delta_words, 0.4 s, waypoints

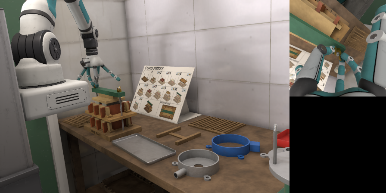R -268 198 1325, 0 100 1, -30 -1 96, 24, tips 0 -21 149, 113 -37 129, 11 12 147, 2 22 152, -113 -37 129. Base. Camera 423, -2 21 98, 100 9 0

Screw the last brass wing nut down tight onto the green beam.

R left 1 down 2 near 4 cw 15 close 20t500532479i493502506m484481485r509463475l510503508 B500500500
